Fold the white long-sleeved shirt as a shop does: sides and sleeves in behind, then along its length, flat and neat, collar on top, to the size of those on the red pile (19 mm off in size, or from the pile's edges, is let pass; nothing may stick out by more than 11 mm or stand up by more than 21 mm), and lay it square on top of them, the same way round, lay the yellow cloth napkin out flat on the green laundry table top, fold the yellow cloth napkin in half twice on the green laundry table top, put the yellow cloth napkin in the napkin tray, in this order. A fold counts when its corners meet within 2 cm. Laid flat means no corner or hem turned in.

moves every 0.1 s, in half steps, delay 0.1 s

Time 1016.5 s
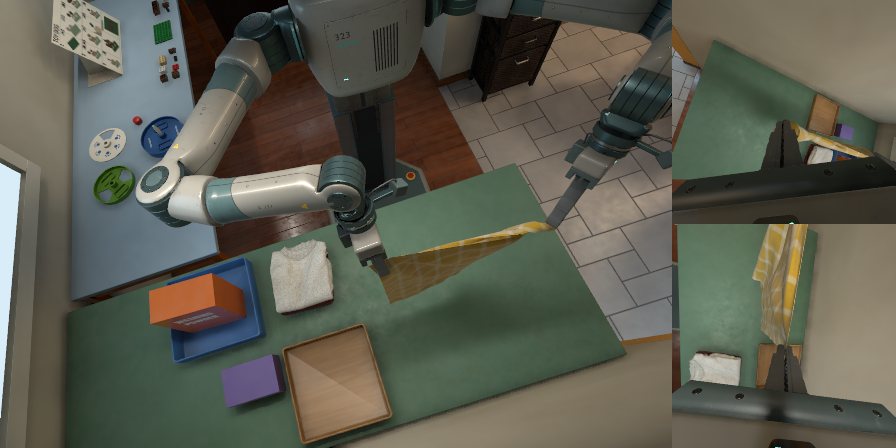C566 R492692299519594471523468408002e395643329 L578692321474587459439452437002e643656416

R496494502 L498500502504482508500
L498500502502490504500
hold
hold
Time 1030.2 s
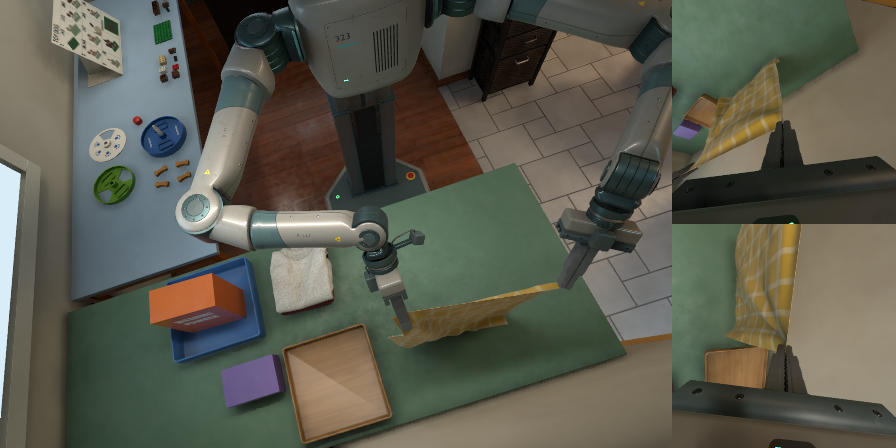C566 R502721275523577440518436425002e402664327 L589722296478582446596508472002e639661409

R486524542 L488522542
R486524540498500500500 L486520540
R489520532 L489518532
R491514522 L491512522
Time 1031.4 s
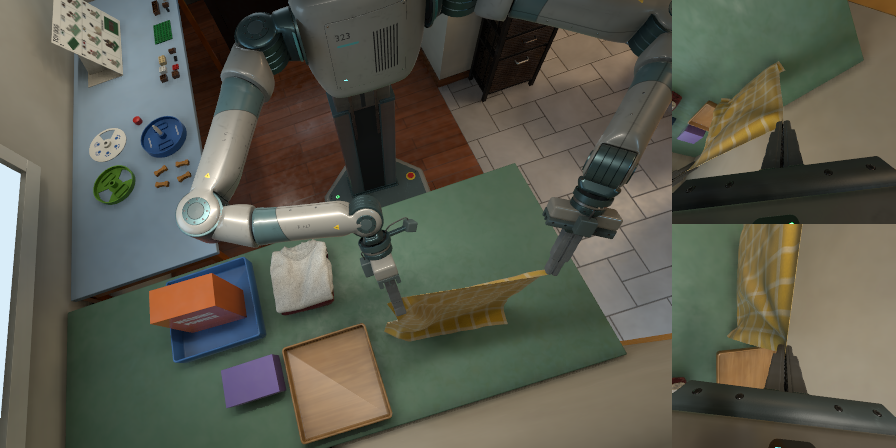C566 R500727283523576439518435426002e399670328 L587728305478581446596508472002e642664416

hold
hold
hold
hold
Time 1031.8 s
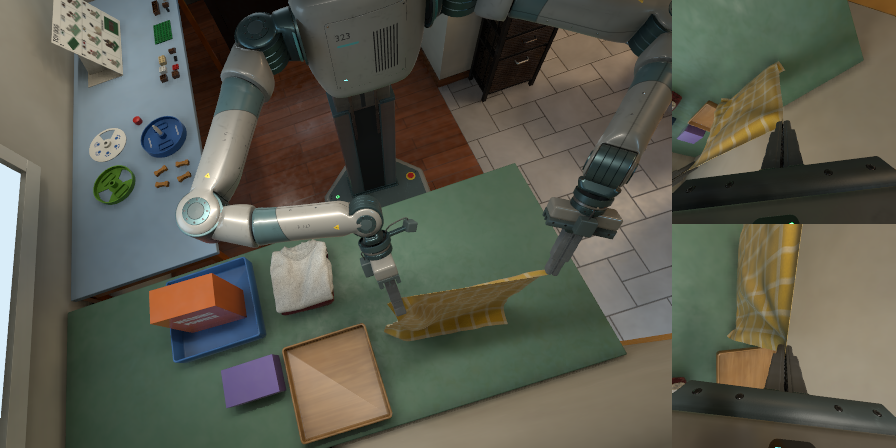C566 R500727283523576439518435426002e399670328 L587728304478581446596508472002e642664416

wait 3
R498494502 L500494502
R500490502 L500492502
R500482504500500498500 L500484504498498500500
R500476506 L500478508
R498474508 L498476512
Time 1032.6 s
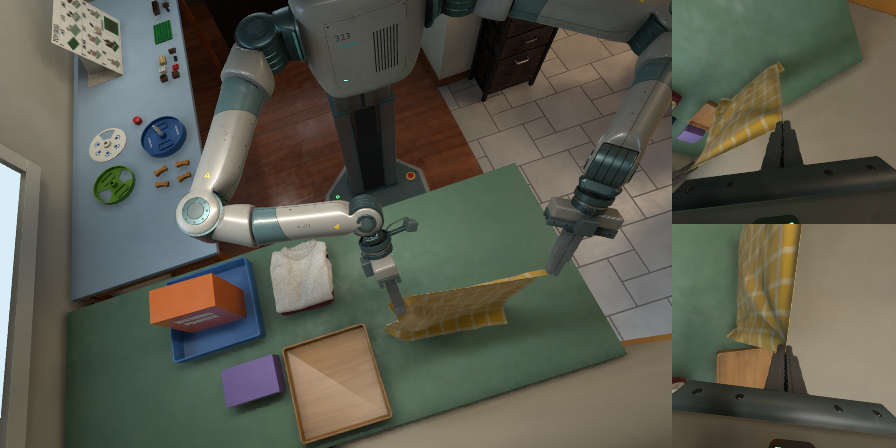C566 R500726283523576439518435426002e399669328 L587727305478581446596508472002e642664416

R498476510 L495478514e502486502
R496480512 L493482518
R493482514 L493486518
R493486518 L493490522
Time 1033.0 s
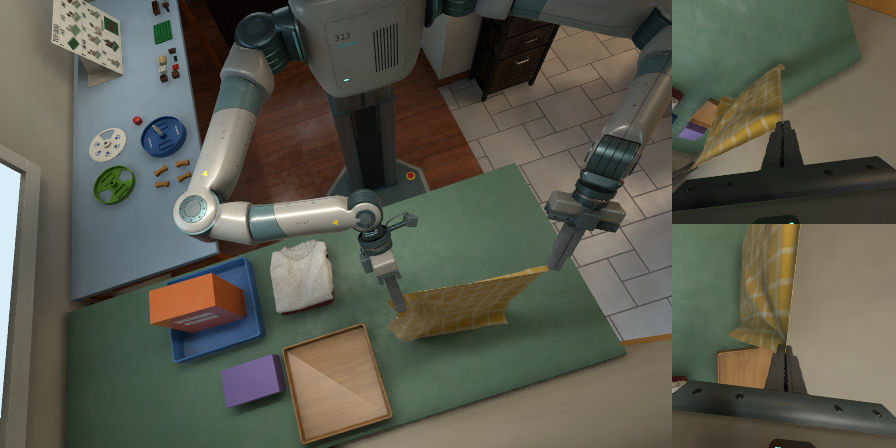C566 R500722285524576439518435426002e399667328 L586724306478580445596508473002e643662418

R493488522 L495492524
R493492524 L495494522
R493494520 L497494516
L496496510
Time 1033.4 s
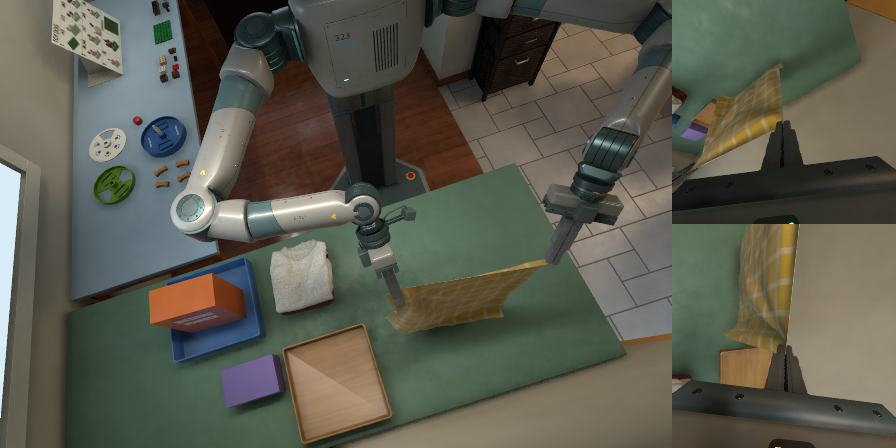C566 R499720288524576439518435426002e398666328 L586723310478580445596508473002e644661420

R496498506
L498498502
hold
hold
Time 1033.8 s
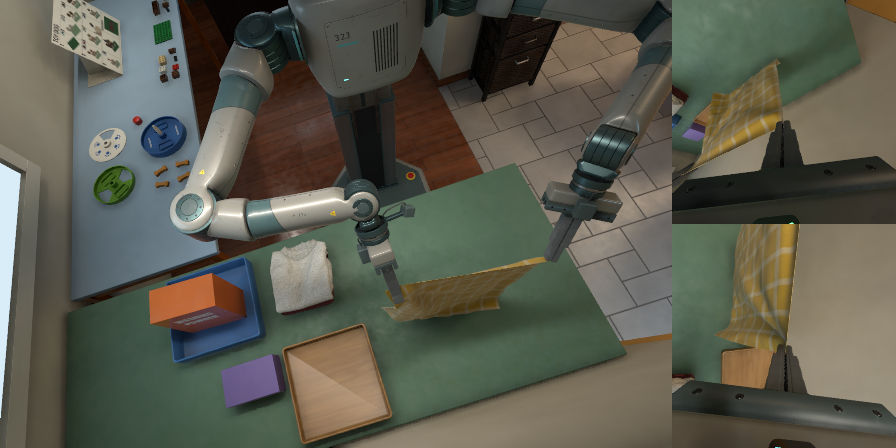C566 R499720289524576439518435426002e398666328 L585722311478580445596508473002e644661421

hold
hold
hold
hold
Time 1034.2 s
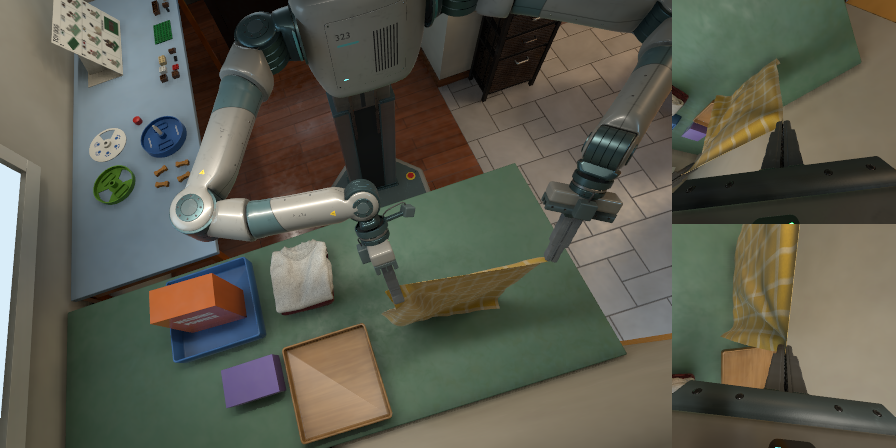C566 R499720289524576440518435426002e398666328 L586722311478581445596508473002e644661421

hold
hold
hold
hold
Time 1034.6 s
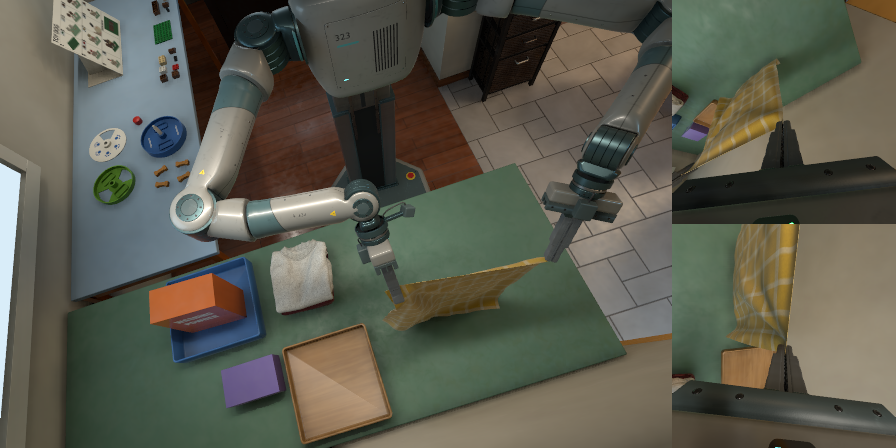C566 R499720289524576440518435426002e398666328 L586722311478581445596508473002e644661421

hold
hold
hold
hold
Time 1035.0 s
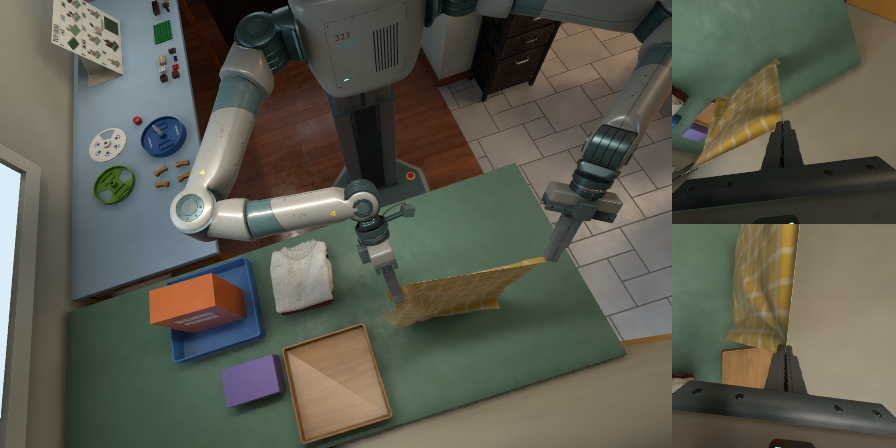C566 R499720289524576440518435426002e398666328 L586722311478581445596508473002e644661421

hold
hold
hold
hold
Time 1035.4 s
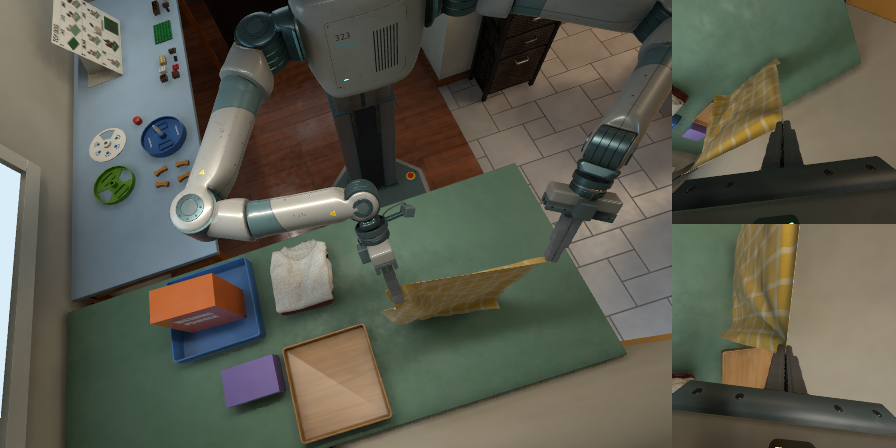C566 R499720289524576440518435426002e398666328 L586722311478581445596508473002e644661421

hold
hold
hold
hold
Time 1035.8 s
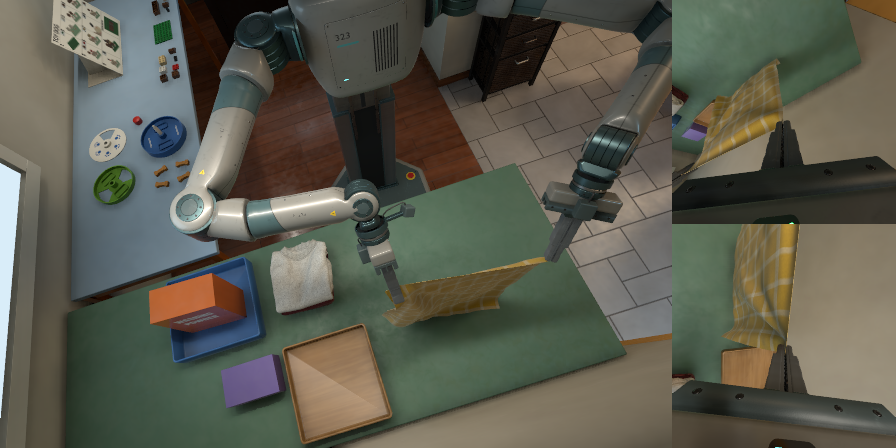C566 R499720289524576440518435426002e398666328 L586722311478581445596508473002e644661421

hold
hold
hold
R498492502502500500500 L500492500
R500484500504498500500 L500484496502500498500
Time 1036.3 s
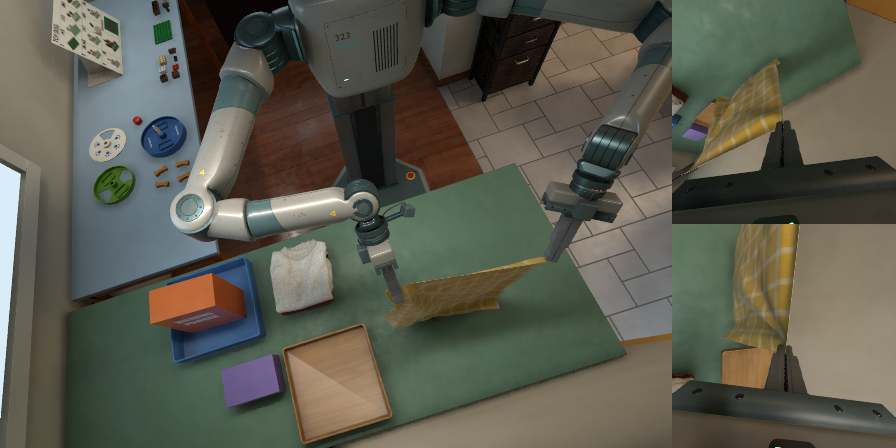C566 R499720289524576440518436426002e398666328 L586722311478581445596508473002e644661421

R502470494506498500500 L502468488504500498500
R506462488508500500500 L503458482506500496500
R507460482508500502500e516464493 L505458478506500496500
R507468478510500502500 L505462476506500496500
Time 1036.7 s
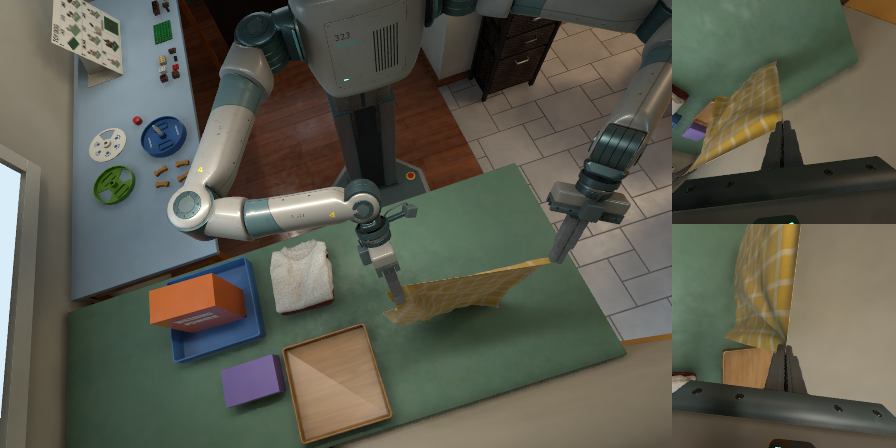C566 R500715288523579443518439423002e398663328 L586717308479582447596507473002e644659419

R509478476508500502500 L507476474
R509488474506500500500 L507484470
R509494470504500500500 L509492466
R507496466504500500500 L509496462
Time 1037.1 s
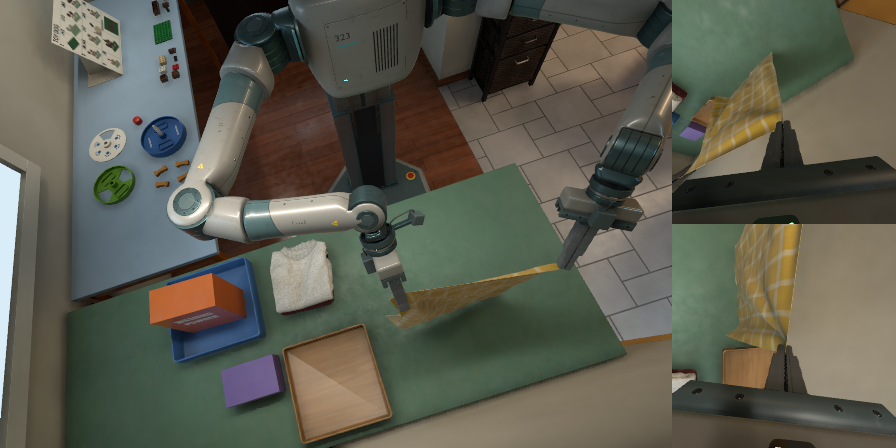C566 R502712283522582447519443420002e402659327 L588714303480584449596507473002e642657414

R507494462506500500500 L508496458
R510494458 L508496456
R512494454504500500500 L510494454e478494457
R512494452504500502500 L512496452
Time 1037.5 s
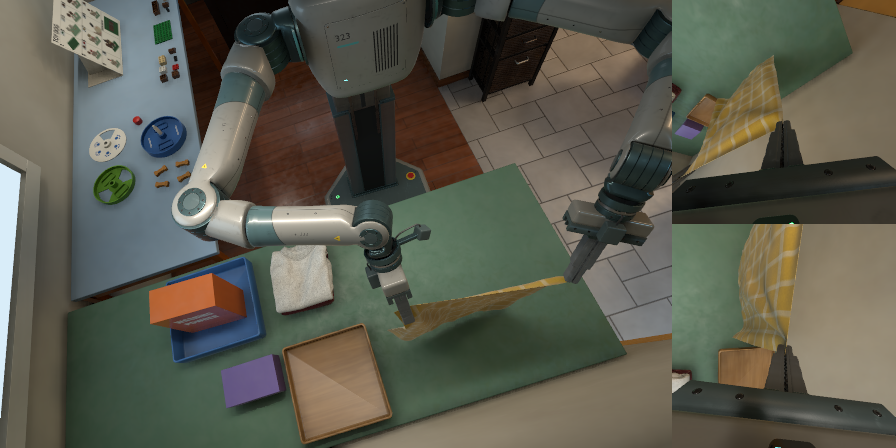C566 R504712276522584450520446418002e405658326 L590713296479584449596507473002e639657409

R512494450504500502500 L512496448
R512496448504500500500 L514496446
R512500444504500500500 L512496444
R510502442504500500500e542496494 L512498446
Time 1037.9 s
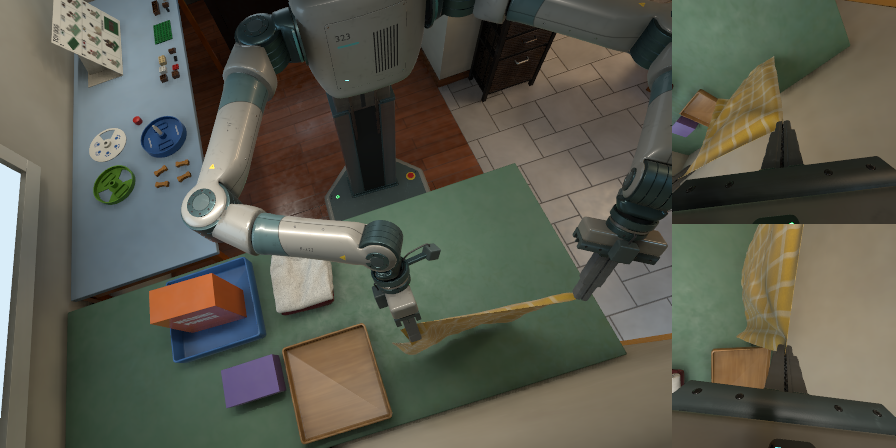C566 R507711267521585452520448417002e410657325 L593713286479584449596507473002e635657402

R510500452 L505498462500498498500e473494461
R505498466502500500500 L503498478e483484475
R503498484
R498496496
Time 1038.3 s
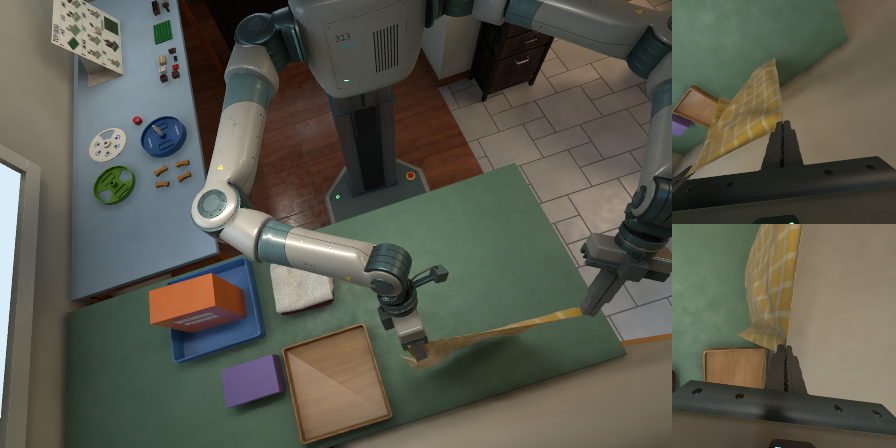C566 R509712258521587454521451416002e416657324 L594714279480584449596507474002e632656396

hold
L498496502
hold
hold
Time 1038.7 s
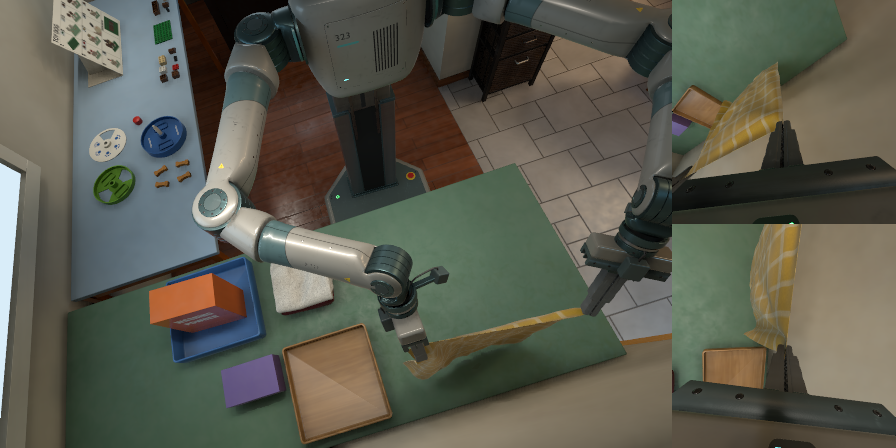C566 R509712258521586454521450416002e416657324 L594713279480584449596507474002e631654396

hold
hold
hold
hold
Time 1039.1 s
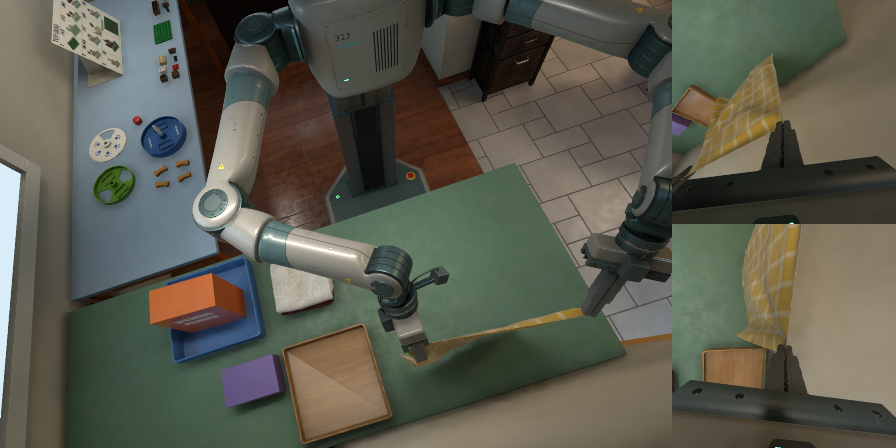C566 R509712258521586454521450416002e416657324 L594713279480584449596507474002e631654396

hold
hold
hold
hold
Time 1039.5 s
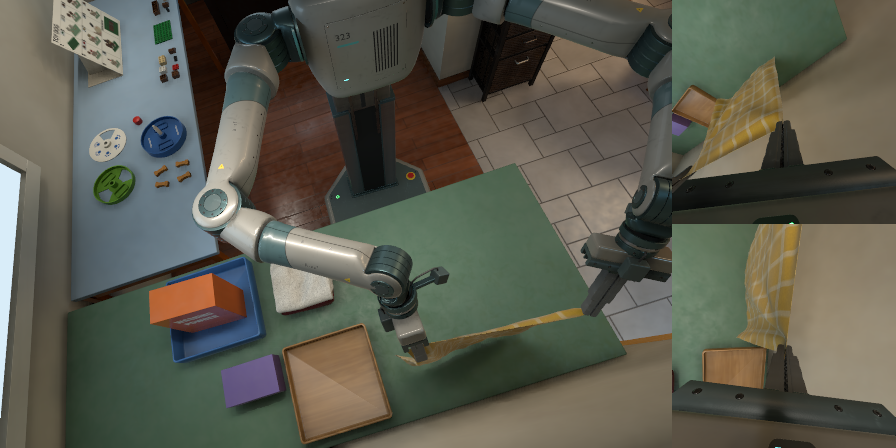C566 R509712258521586454521450416002e416657324 L594713279480584449596507474002e631654396

hold
hold
hold
hold
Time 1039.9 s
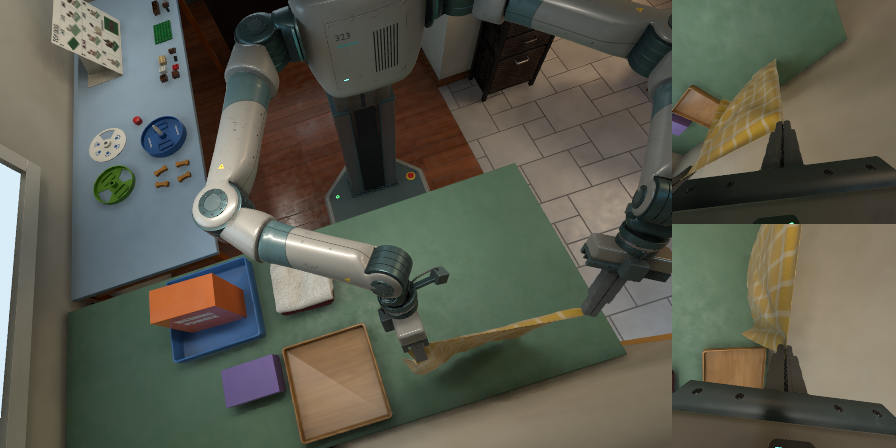C566 R509712258521586454521450416002e416657324 L594713279480584449596507474002e631654396

hold
hold
hold
hold
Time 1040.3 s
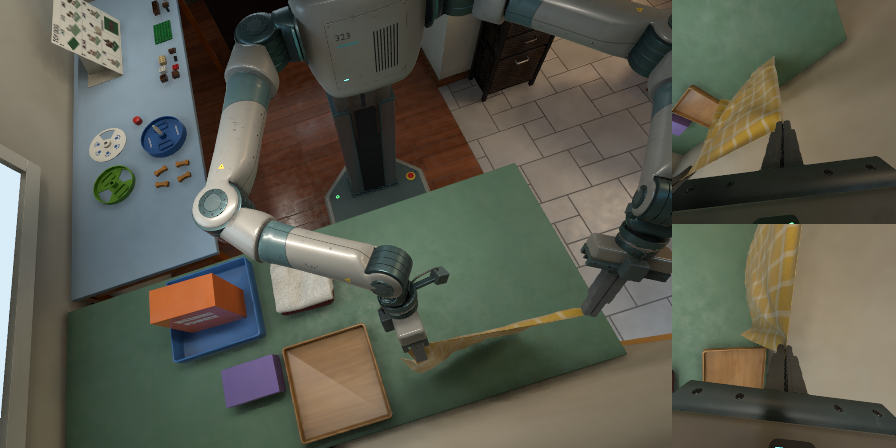C566 R509712258521586454521450416002e416657324 L594713279480584449596507474002e631654396

hold
hold
hold
hold
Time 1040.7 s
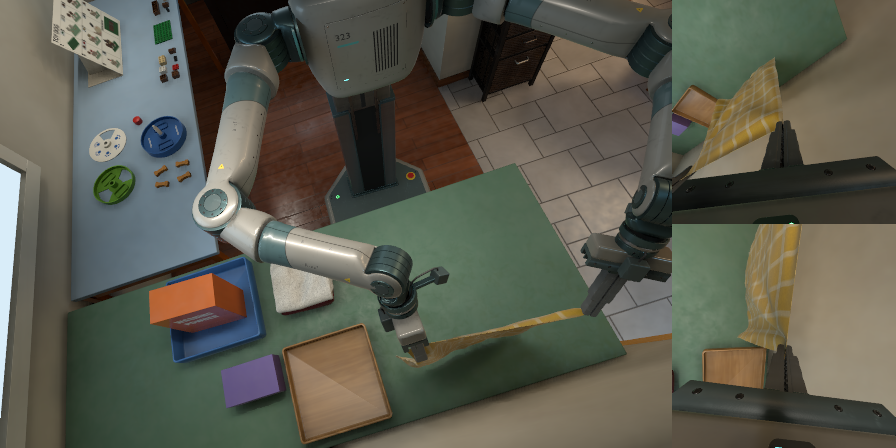C566 R509712258521586454521450416002e416657324 L594713279480584449596507474002e631654396

hold
hold
hold
hold
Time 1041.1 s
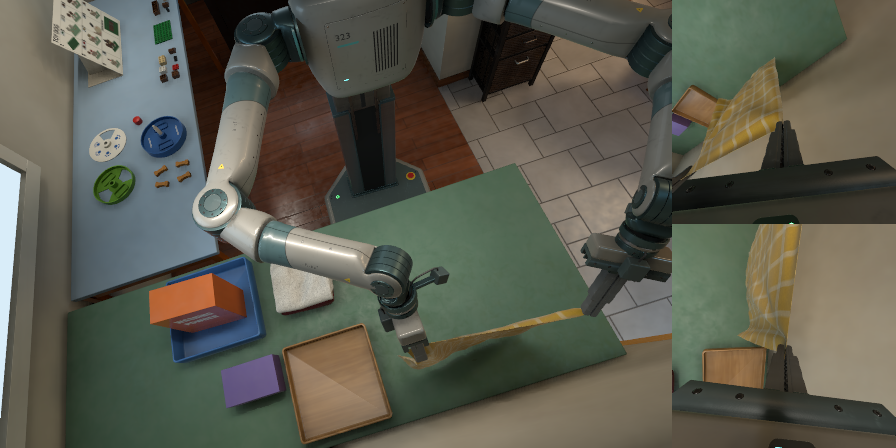C566 R509712258521586454521450416002e416657324 L594713279480584449596507474002e631654396

hold
hold
hold
hold
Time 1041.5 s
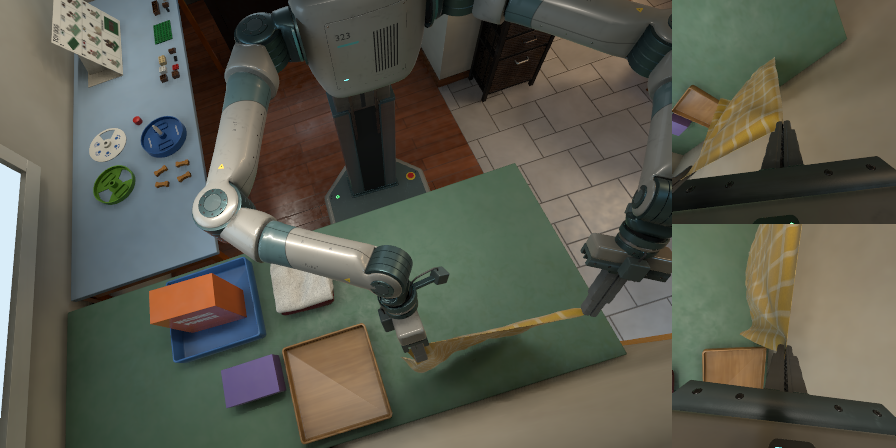C566 R509712258521586454521450416002e416657324 L594713279480584449596507474002e631654396

hold
hold
hold
hold
hold
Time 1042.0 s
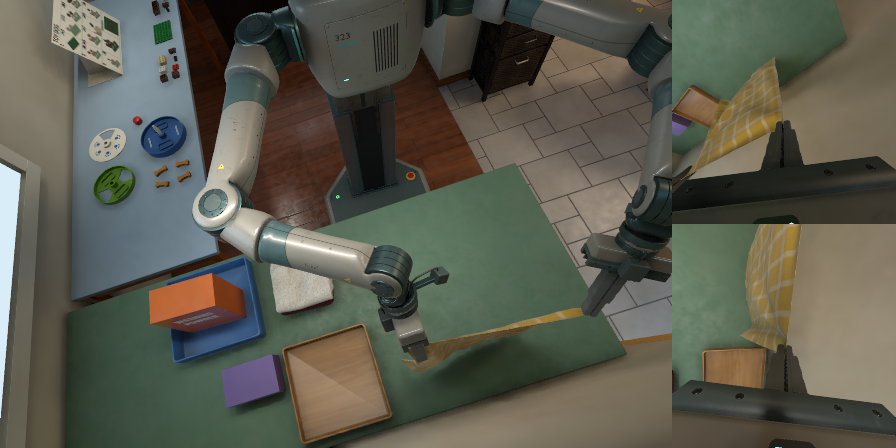C566 R509712258521586454521450416002e416657324 L594713279480584449596507474002e631654396

hold
hold
hold
hold
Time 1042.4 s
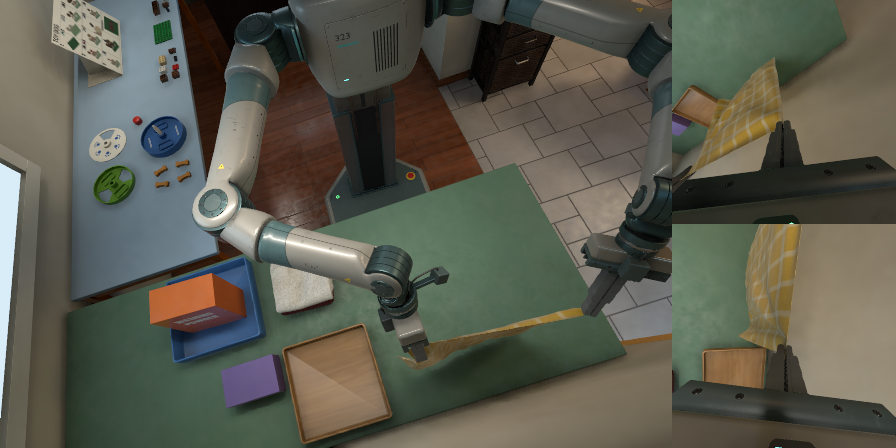C566 R509712258521586454521450416002e416657324 L594713279480584449596507474002e631654396

hold
hold
hold
hold
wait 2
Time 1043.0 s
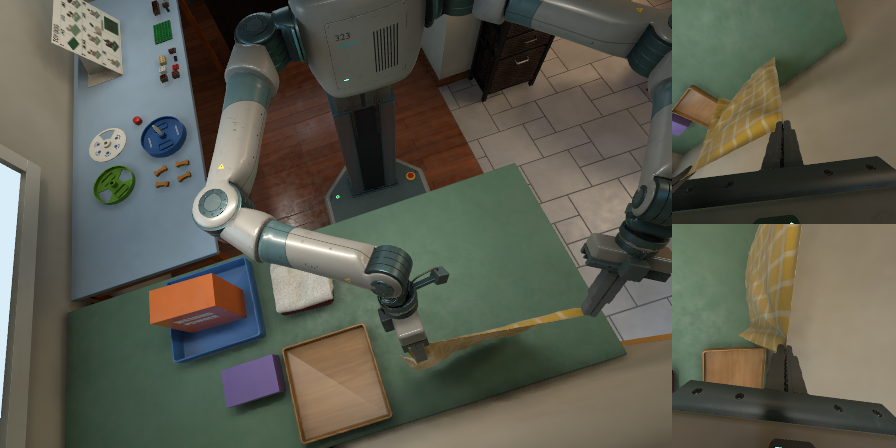C566 R509712258521586454521450416002e416657324 L594713279480584449596507474002e631654396

hold
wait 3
R486522556494500500500 L486522556500496504500
R474544607490500498500 L474548607500490508500
R464568653486500497500 L464572653500488510500e562530604
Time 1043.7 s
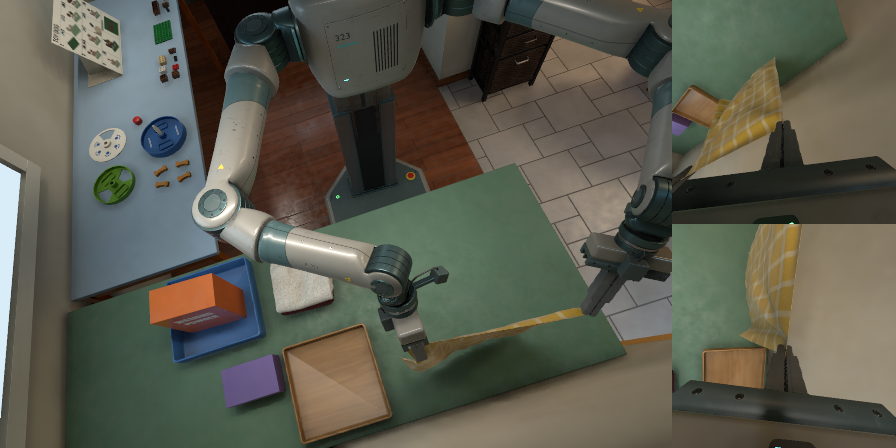C566 R508713259521586454521450416002e415657324 L594714281480584449596507474002e632655398

R459592683488500498500 L459596687498492508500
R454626704492500498500e445592524 L458628713498496506500
R452650706492500498500 L454652714496498506500
R452660698492500498500 L451662696496500506500
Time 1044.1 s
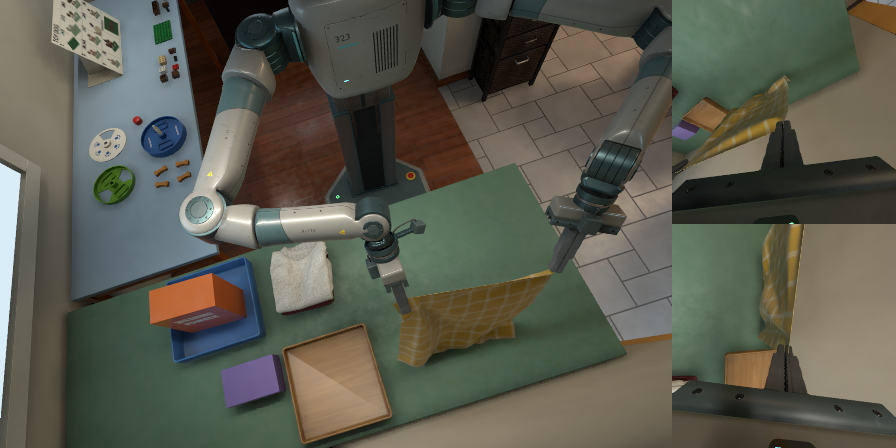C566 R502728289522582446520443421002e402669327 L588730310480582447597511480002e644661419

R453660686490500498500e486640544 L447662678494502506500
R456648668490500496500 L454650662494502504500
R460636655490500496500 L460638655494500504500
R463628641488500496500e504630562 L465626643492500504500
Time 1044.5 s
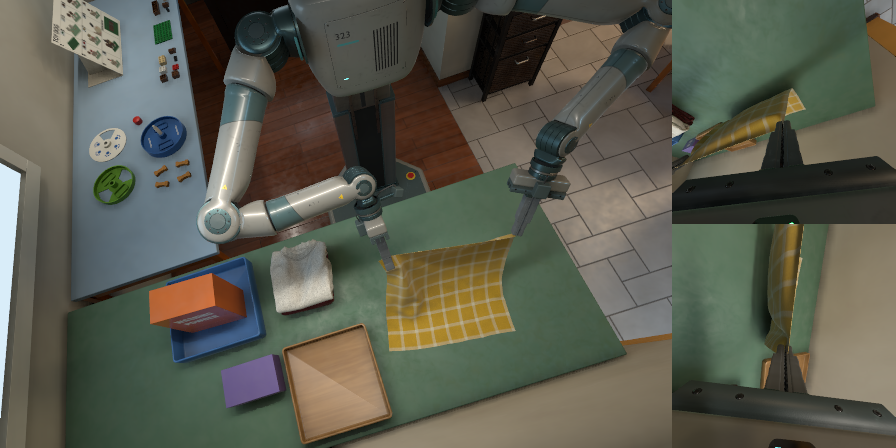C566 R494756321523578442519438424002e398692335 L580758342478579443597513480002e648674439

R465622631488500498500 L463618631492500504500
R465618621486500497500 L465612619492500504500
R468610609486500497500e503604576 L472604611490500504500
R472598599486500495500 L478594601490500504500
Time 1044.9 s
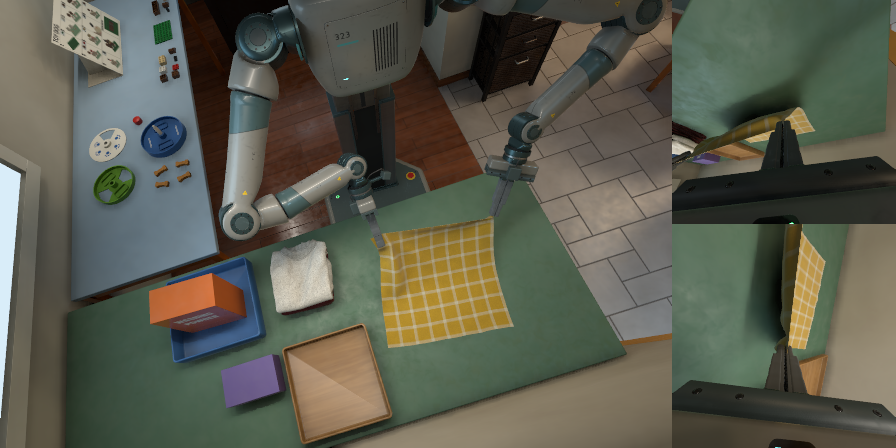C566 R488778344524573436517432429002e399715346 L574780365476576440597514480002e647686453

R477582583488500496500 L483578587492502504500
R480566565490500498500e504554550 L483562569494502502500
R486546544 L488542546496500502500
R491528528 L491526528
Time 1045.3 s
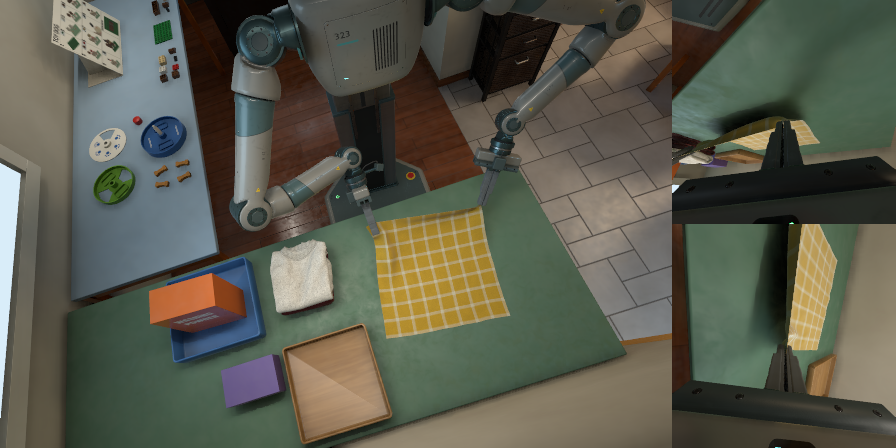C566 R484794360526567431516426434002e399729359 L571795381474572436596515478002e644695463

R494514512
R496506506
L500498502500500498500
hold
